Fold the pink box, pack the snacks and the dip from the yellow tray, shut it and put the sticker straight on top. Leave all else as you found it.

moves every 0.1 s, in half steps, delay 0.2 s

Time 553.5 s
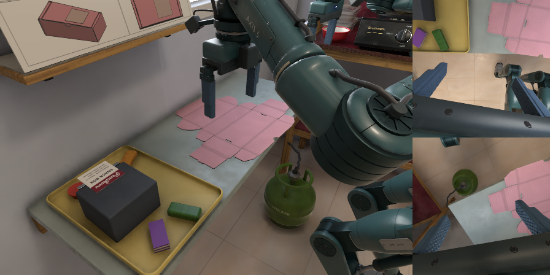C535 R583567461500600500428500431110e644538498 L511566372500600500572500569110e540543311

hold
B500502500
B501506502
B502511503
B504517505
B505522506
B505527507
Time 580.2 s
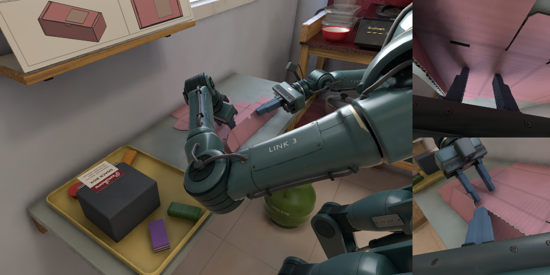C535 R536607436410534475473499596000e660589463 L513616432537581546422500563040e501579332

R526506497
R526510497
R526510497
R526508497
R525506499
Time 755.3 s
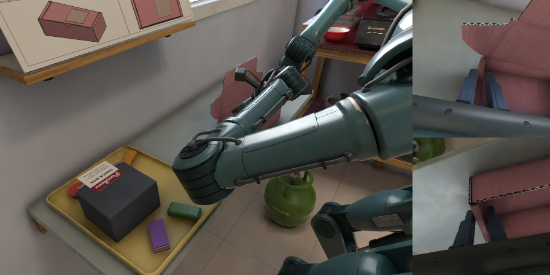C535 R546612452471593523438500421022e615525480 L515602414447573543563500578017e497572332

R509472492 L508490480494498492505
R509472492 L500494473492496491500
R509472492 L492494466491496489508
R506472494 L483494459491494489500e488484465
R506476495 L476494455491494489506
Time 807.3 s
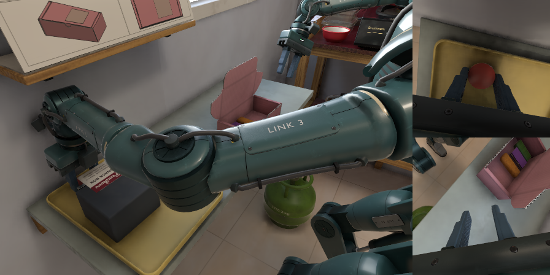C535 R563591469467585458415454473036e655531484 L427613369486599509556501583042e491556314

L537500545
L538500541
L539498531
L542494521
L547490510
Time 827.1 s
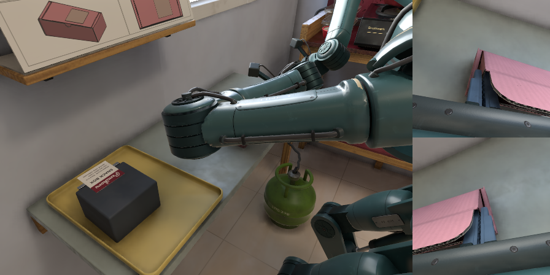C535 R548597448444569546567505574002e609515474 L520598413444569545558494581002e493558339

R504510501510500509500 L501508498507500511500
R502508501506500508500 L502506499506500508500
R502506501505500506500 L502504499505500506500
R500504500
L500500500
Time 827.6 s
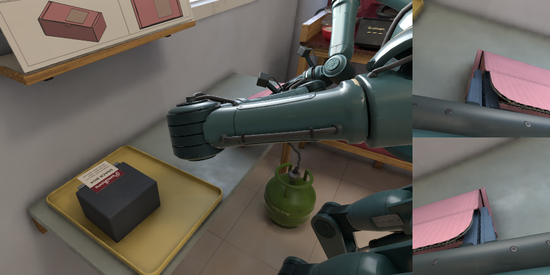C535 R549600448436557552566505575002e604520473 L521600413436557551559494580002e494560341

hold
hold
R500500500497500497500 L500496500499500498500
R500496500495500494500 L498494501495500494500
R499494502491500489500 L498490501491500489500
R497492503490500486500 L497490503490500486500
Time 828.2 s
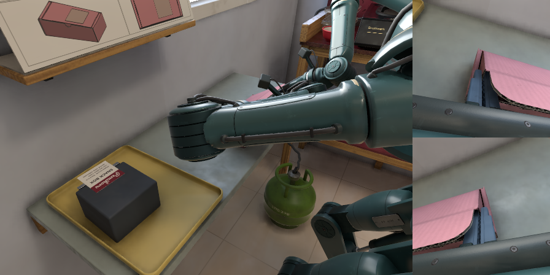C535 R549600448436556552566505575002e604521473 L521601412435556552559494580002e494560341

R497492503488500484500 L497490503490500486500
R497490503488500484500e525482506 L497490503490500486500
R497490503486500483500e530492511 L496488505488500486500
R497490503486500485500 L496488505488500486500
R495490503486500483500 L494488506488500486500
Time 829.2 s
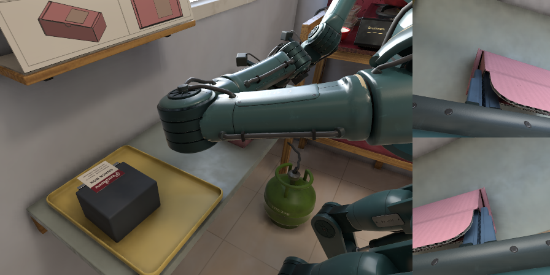C535 R547595449455581538567503574002e615511476 L519595414454581537558496581002e492553338

hold
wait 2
R499500498500498500514 L500498500500500500515
R499500498500498500510 L500500500500500500510
R500500500500500500500 L500500500
hold
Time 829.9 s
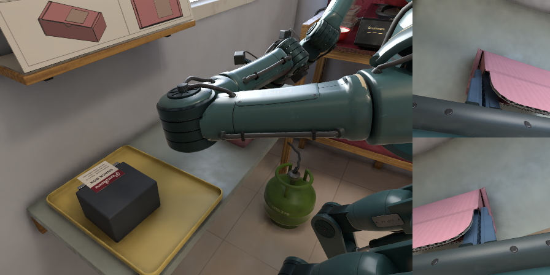C535 R547594449456582537567503574002e615510476 L519595414456582536558496581002e492553338

hold
hold
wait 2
R501498498 L502498501
R503494497 L503494497
R506490494 L506490495
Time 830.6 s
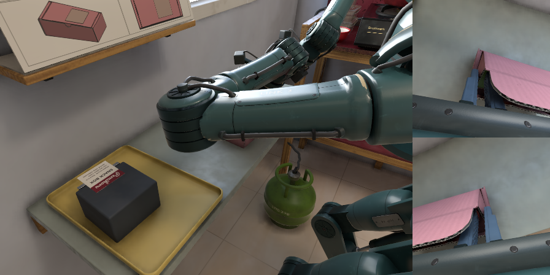C535 R547594449456582536567503574012e615510476 L519594414456582536558496581012e492553338

R509484492 L508486494e498488506
R509482492 L511484493
R508482494 L509482490
R507484496e506484495 L507484490
R507490498 L506488494
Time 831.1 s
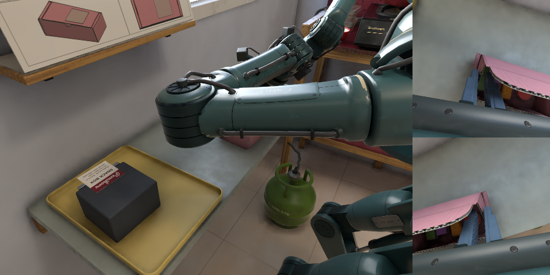C535 R549591448456582536567503574012e617509475 L520592413456582536558496581012e492551339

R506494502499500498500 L504492495
R506498506 L498496493
R510498509497498497500 L491498489501498498500
R511498512495496496500 L488500486501498496500
R514500515495496496500 L486500483502498494500
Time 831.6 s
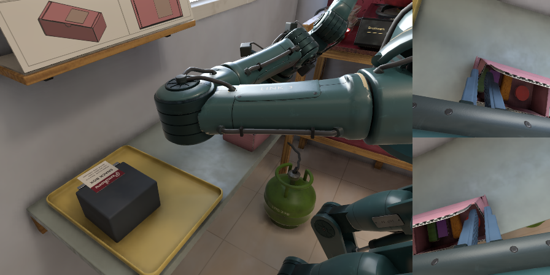C535 R551589448457583536567503574012e620507475 L521589411456582536558496581012e491550338

R516502517495498494500 L483500480502498492500
R519502520497498495500 L482500478500496492500
R519502527499500496500 L477500478500494494500
R522504532501500496500e536516513 L475500478500492494500
R514502523501496498500e535524515 L482500482501492490500
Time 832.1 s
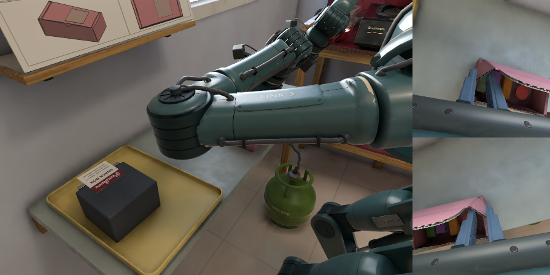C535 R553588449456585529562506578018e627507477 L520588408462584539559489580018e490550331

R508502515500492500508 L493496489503494484503
R506504514498488499500 L494496494503496482500
R506504514498484501509e539520510 L493492496506496479500
R507504512497482503500e545532511 L493492496508494475500
R505504512497480503508 L493492496508494473507
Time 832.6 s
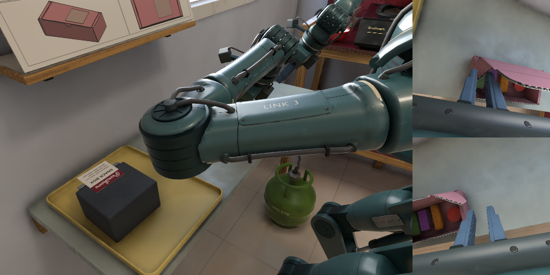C535 R556589455456586526557505582020e637512480 L516588404470587539554482582016e489550321

R505506512499478504500 L495492494509496471500
R505506512498478506509e544530505 L497494495509496469504
R503508509496476505500e546540506 L497492497507494469500
R503508509496476505510 L499492498507494469504
R503508509496474505500 L497490497508494467500
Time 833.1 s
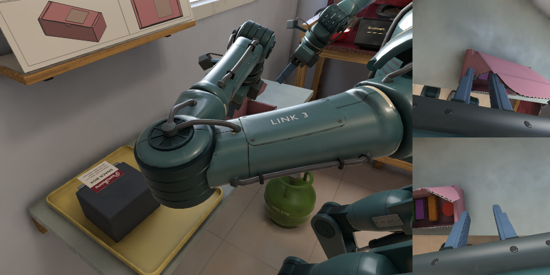C535 R558590459449585515541508591044e648519483 L514586403490589545543463583027e490550310

R501506509496474505509 L498490499510496467505
R501508509498474506500e530528499 L498492501510496467500
R500510506498474506508 L498492501508494467500
R501508504496476507500 L499492502507494469500
R499508502496476505505 L499492502509496471500
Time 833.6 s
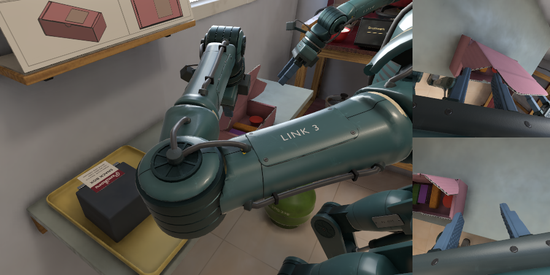C535 R558593461444583499518513598062e658526483 L513583403514584552526447581036e492552301

R499508502498476506500 L502494501507496471500
R498508501498478506505 L502496501506496473500
R496510501498478508500 L503496503506496473500e505502489
R496512501498478508505 L503494505506496473500
R494512500499476510500 L503494505507496471500
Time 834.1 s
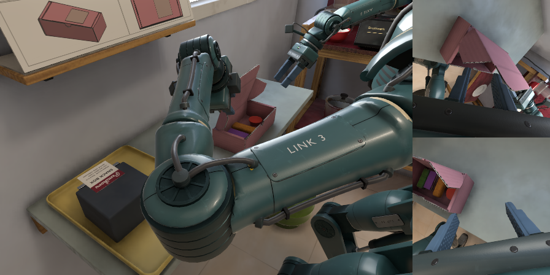C535 R558595462441579485495516599080e661530482 L513581403534574558506437577036e494554297

R492514498499474510505 L503496503509496469500
R491516495498472512500 L503494505510496467500
R491516495500472515504 L503494505509494465500
R491516495500472515500 L502494507509494463500
R491516495500470515505 L502494507509494463500
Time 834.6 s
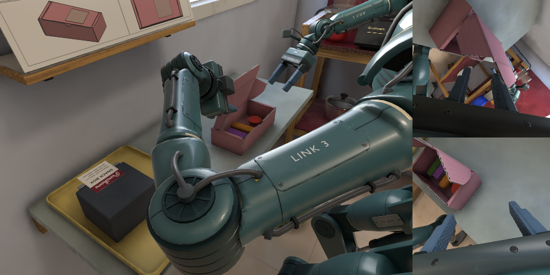C535 R556598461439573469472516595090e660534483 L514580404550558564485433572036e496557294

R493518496499470516500 L502494507509494465500
R493518496499472516503 L501494504509494465500
R493518496499472516500 L501492504510494466500
R491516495499474516500 L499492504510494467500
R493516496500476515500 L498494506507494469500
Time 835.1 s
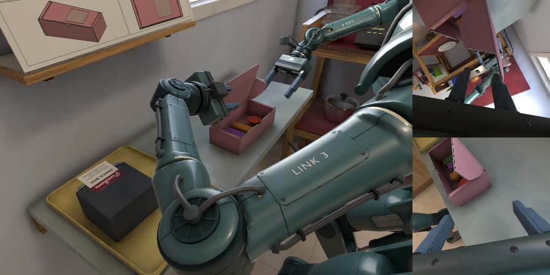C535 R554603460440565454449512585102e658542484 L514578405561536571461436566036e498563293

R495514496500478513508 L496494505507494471500
R495514496500480513500 L497494503508496475500
R495512496501482511500 L499494504506496479500e512532502
R497510497500486508500 L499496502503496482500
R497508497500490506500 L499498502502498486500e512526502
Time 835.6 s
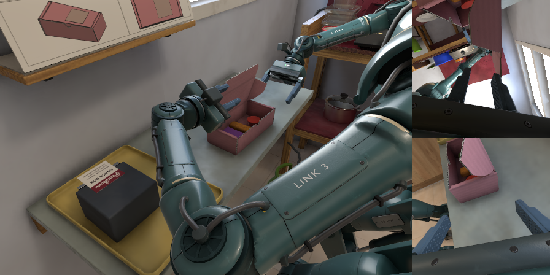C535 R551606459443557441430504571110e653549484 L513576406564512576440445559036e501569293

R498506499499494504500 L499498502503498490500
R499504502499496502500 L500500500
L500500500501500498500
L500498500
hold
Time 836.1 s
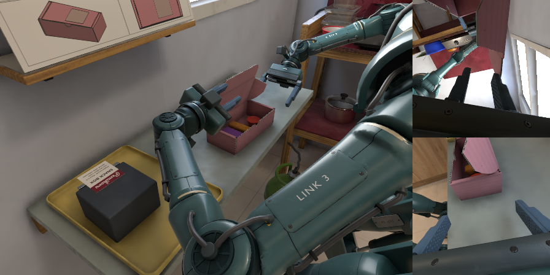C535 R551609458447554435422500563110e650553484 L513576407563501578432452555036e504575293

hold
hold
R500498500 L498500499e506508500
R500496500501502498496 L497500497501500502500
R500494500503502497500 L495502494500500506500e507508498
R501490498503504497496 L494500492500498508500
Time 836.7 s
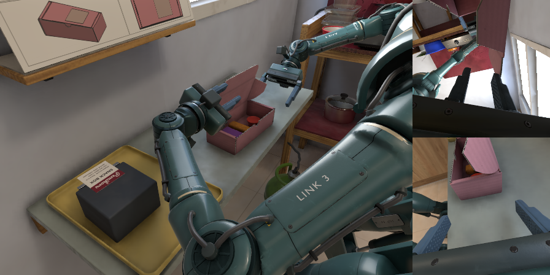C535 R551609458447554435422500563110e650552484 L513575407563501578432452556036e504575293

R502486501504504495500 L492500491501498509500
R504484501504506493495 L490500491501498511500
R502482501504506493500 L490500491500498513500
R501480498504508493494 L490498491502498515500
R501480498505508491500 L492498491502498515500
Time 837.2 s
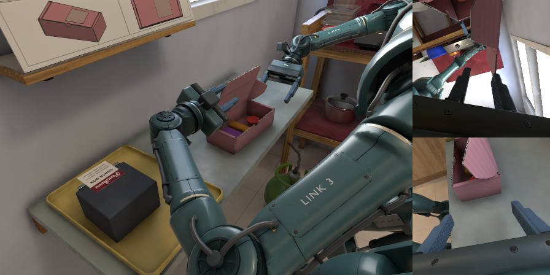C535 R551606458447558438425501566097e651549484 L511576405562505578435447554036e505575291

R502478501505508489494 L492500493501498517500
R504478501507508490500e501468502 L494502494501498517500
R504478499507508490494 L493500496501500519500
R503478497505510489500 L495500496501500523500
R502478499505510489494 L497500497500500529500
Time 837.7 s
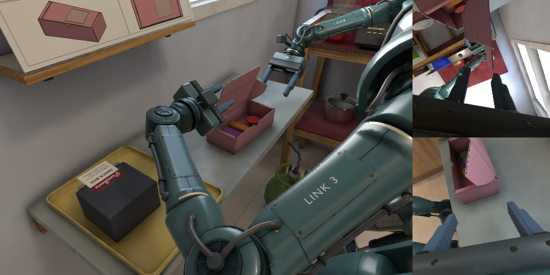C535 R551601458447564444429503571085e653543485 L509575403559512579442438553036e504572289

R504480501507508490500 L495502496500500534500
R503480503507508492496 L495500496500500535500
R502482501507510492500 L495500496500502535500
R502484499507510492495 L497502497499502537500
R501484498507508492500 L495502496499504537500
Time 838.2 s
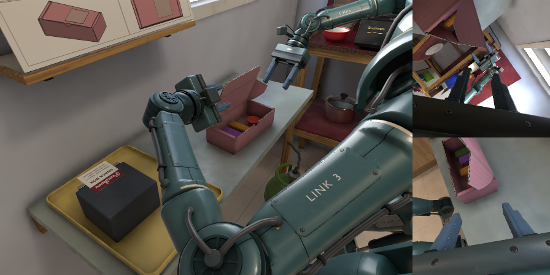C535 R552595458449572453436505577069e654536484 L508575402555526580460425552036e503568287

R499486498507510492494 L497500497500504535500
R497486497507510492500 L497502497498506533500
R495484494507510490495 L496502499498506533500
R495484494507510490500 L496502499496506534500
R494484494509512490494 L498502501496508534494
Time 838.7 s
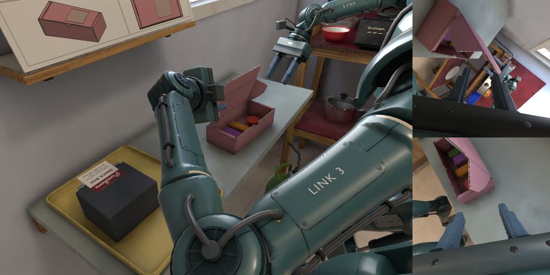C535 R553591458451579462444505583058e653531484 L507576401545543578488416554036e501563286

R492484493509514490500 L498502501496510534500
R492484491509514490495 L499504502496510534500
R492484491509512490500 L499504502493510536500
R492484491509512492496 L499502502492512533500
R490486491509514492500 L498502501492512533500
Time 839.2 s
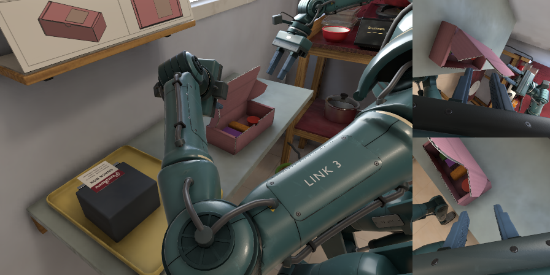C535 R551587456455585474454503589043e648524484 L507576401534559573519419556030e499561289

R490488491509514492496 L498504501492512533500
R490488491509512492500e469466493 L500504500491514531500
R492490491507512492496 L499504502489516528500
R492492491507512492500 L499502502487518528500
R490494491509512492500 L501504502487518528500
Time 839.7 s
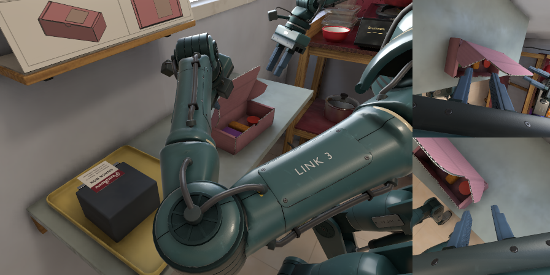C535 R549582454460591487466498594034e641517482 L507577402521574564550436557030e497559294

R490494491508512494500 L501504504487518529500
R492494491507510496500 L501506504486518531500
R493498496507510496500 L501504504486520531500
R493502496507510496500 L501502504485520529500
R491502495507510496500 L499502504486518527500
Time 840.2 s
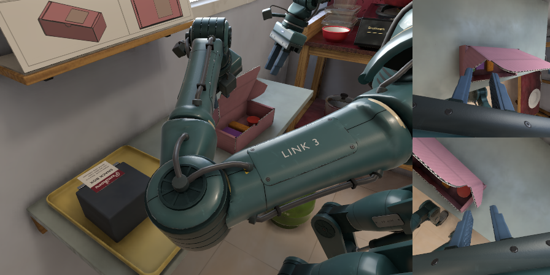C535 R546580452465594498476493597030e633511480 L507579402509585553574459553030e493558303

R492500493506510495500 L498502506486518525500
R492500493506510495500 L501504504487518523500
R494502494507510496500 L501504504487516521500
R493504496507510496500 L498504506487514521500
R493504496507510496500 L498504506486516519500
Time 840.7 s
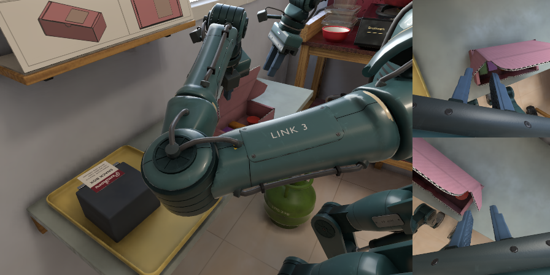C535 R544581450469595507485488598030e626507477 L507580404495591541590486542030e491556313

R493504496507508496500 L501504504484516518500
R494502494507508496500 L501504504484516518500
R494502494506508495500 L501504504485516516500
R493502496505508497500 L499504504485514514500
R495502496504506499500 L499504504486514512500
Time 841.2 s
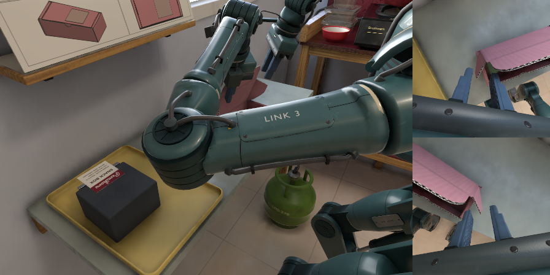C535 R543582449473595516493482598030e619504474 L507581405484594530595507529030e490553322

R497500497502504499500 L501506504488512511500
R499500498 L499504502491508508500
R499502498501502498500 L499502502494504505500
L500500500498502501500
R500500500
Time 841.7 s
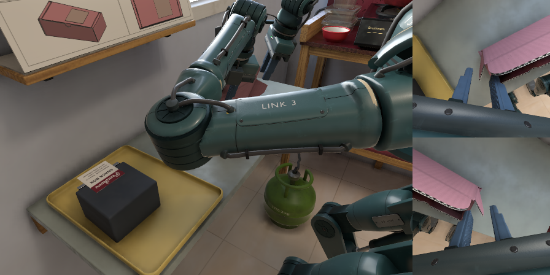C535 R541582448476595520497479598030e615503472 L507582406477595521597520516030e490551328

Re502494494
Le498496499
L500500500
hold
L500502500
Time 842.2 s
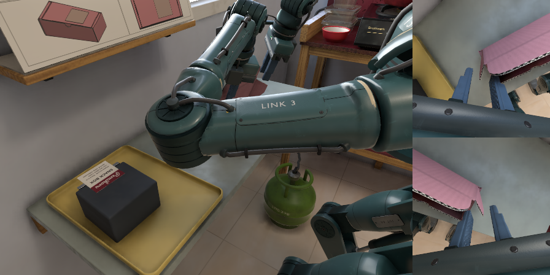C535 R541582448477595520498479598030e615502471 L507582406476595520597521515030e490551329

R499506502502500501500 L498506499
R498512501502498501500 L498512501502498501500
R498518501502496501500 L498518501
R495522503502496501500 L498524501502498501500
R495526503502496501500 L495526503502496501500
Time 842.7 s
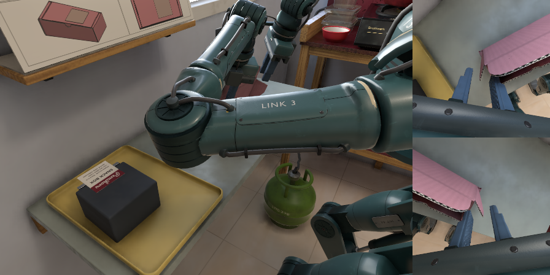C535 R541583448477595521498478597030e614503471 L506583406476595520597521515030e490551328

R495526503504496501500 L495526503502496501500
R496522501504496499500 L495520503502496501500
R496514501502496501500 L498514501
R497508503500498500500 L498508499
hold
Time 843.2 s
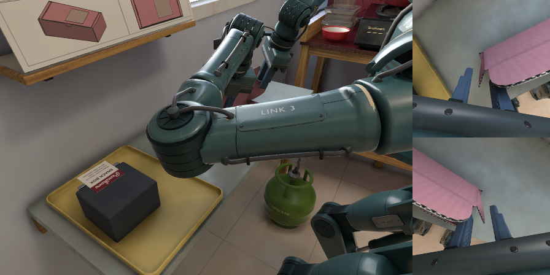C535 R540589448475594523494475597030e611506471 L505589406475594521596521519030e490555327

R500500500
R501498498500500500487 L500500500500500500487
R500500500
hold
hold
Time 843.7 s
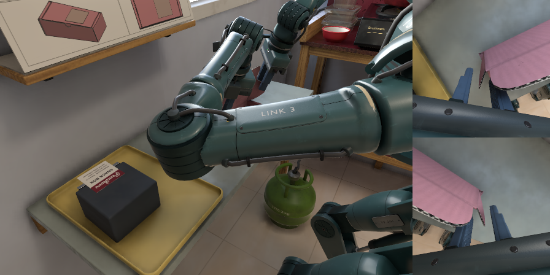C535 R540590449475594522493475597027e611506471 L505591406475594521596521520025e490555327

R500500500500500500483 L500500500500500500483
hold
hold
L500500500
hold
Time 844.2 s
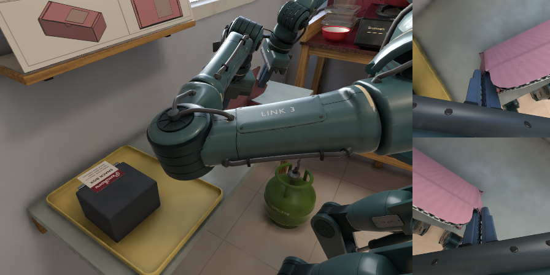C535 R539590449475594522493475597003e611506471 L505591406475594521596521519003e490555327

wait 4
R498498501499504498500 L498498501499498498500
R498498501495506496500 L497498503497496495500
R496496501490512493500 L496496505495492490500
R493496502486516490500 L496494505492488485500
R493496502485520489500 L496494505490486484500
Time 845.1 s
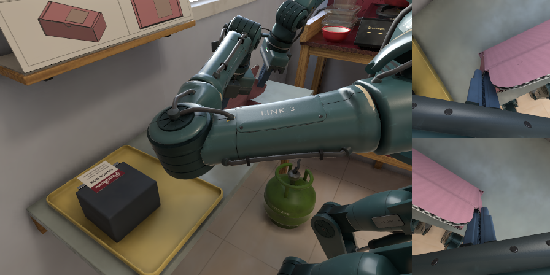C535 R539590449477595521494477597002e611507471 L505590407476595520596519520002e491555328

R496496501486522492500 L496496505492484485500
R496498499487526494500 L498496506493480488500
R494498498489530495500 L499498504495474490500
R494498498491534495500e487496494 L501498504497470491500e499486510
R495498496492536498500 L501498504499468491500e498476508
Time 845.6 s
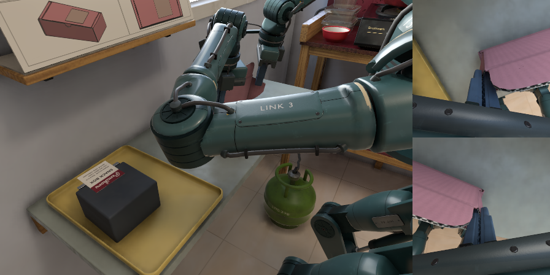C535 R538589449487598512509489599002e609509471 L504589408487598511595509531002e491555333

R497498495494536498500 L503498505500468494500
R497500495496534501500 L505500504501468496500
R497500495496534501500 L505500504501466496500
R495500494496536501500 L505500504501466496500
R495500494498534501500 L503500503501470498500
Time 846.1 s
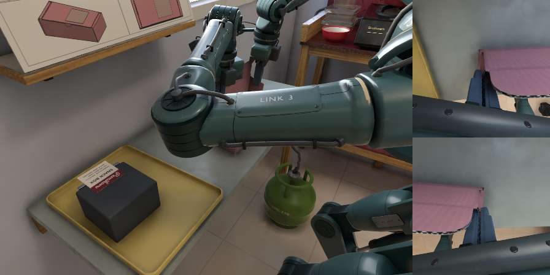C535 R537589448492599507542496591002e606509470 L505589410492599507582503558002e491552335

R497500495498530501500 L503500503502474499500
R497500495498526501500 L503500503502476499500e499496502
R497500497498524501500 L503500503502476499500e498486501
R499500498499520502500 L503500503501482498500
R499500498500514500500 L501498502500488500500e498484501
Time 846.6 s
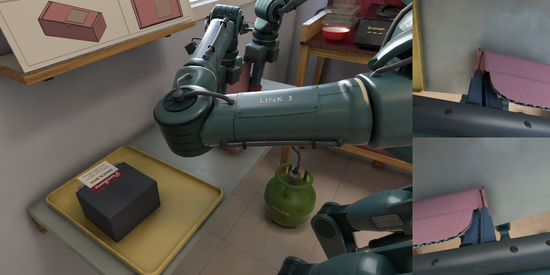C535 R536589446493600507566500575002e604508469 L506589411492600506563500577002e491553337

L502498501500494500500
R500500500500502500500
hold
hold
R500502500501500502500 L501500498502500501500
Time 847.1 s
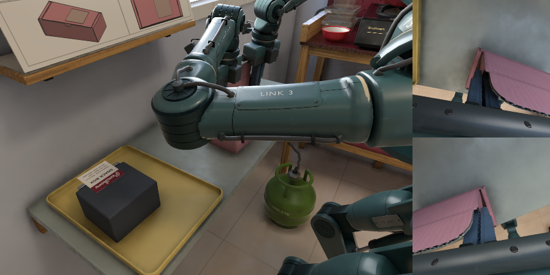C535 R536589446493599507574501568002e604507468 L506589412492600506555499583002e491550337

R502502499505500506500 L501502496505500504500
R505504497508500509500 L504502495508500509500
R506506495509500511500e504480493 L504504495509498511500
R506506495511500512500 L504506495510498514500
R508506494513500512500 L506508494512500514500
R509508492514500515500 L509508492514500517500
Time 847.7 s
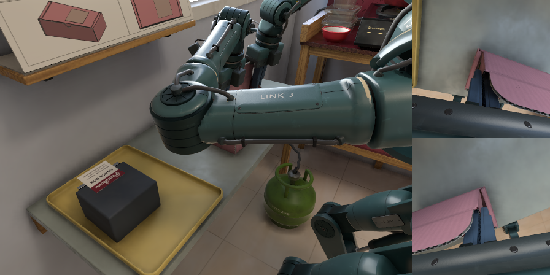C535 R536590445488599511573502568002e605505467 L507589411488599510556498583002e491550334

R509508492516500517500 L511508493514500517500
R509510492516500517500 L511508493516502517500
R508510494516498517500 L509510492515502519500
R510512495516498515500e492502498 L509510492515502519500
R510512495516498515500e492518506 L507510492513504519500
